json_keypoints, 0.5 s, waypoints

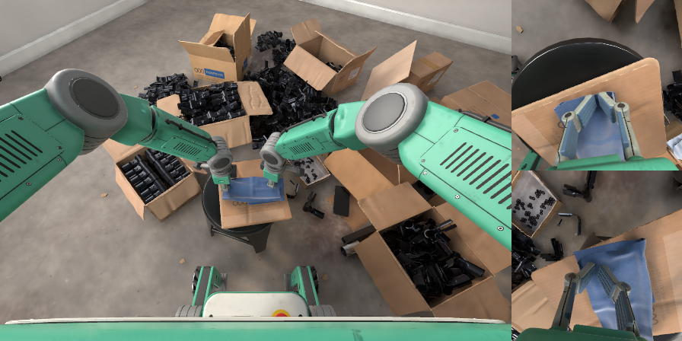R 527 -68 262, 7 -4 -100, -88 46 -8, 7. L 517 107 262, 8 0 -100, 100 0 8, 7. Base. Head 0 57. Camera 112 0 995, 54 0 -84, 0 -100 0
{"right": {"points": [518.6, -62.8, 382.0, 538.7, -74.1, 263.5, 514.6, -61.5, 261.3]}, "left": {"points": [507.2, 107.5, 381.3, 530.2, 107.3, 262.7, 503.1, 107.2, 260.6]}, "base": [0.0, 0.0, 0.000], "head": [-0.001, 0.999]}

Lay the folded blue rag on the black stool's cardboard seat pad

{"right": {"points": [527.7, -68.4, 381.3, 552.7, -81.8, 262.5, 512.7, -60.8, 260.4]}, "left": {"points": [518.5, 108.2, 380.2, 546.4, 107.8, 261.3, 500.8, 107.7, 259.4]}}
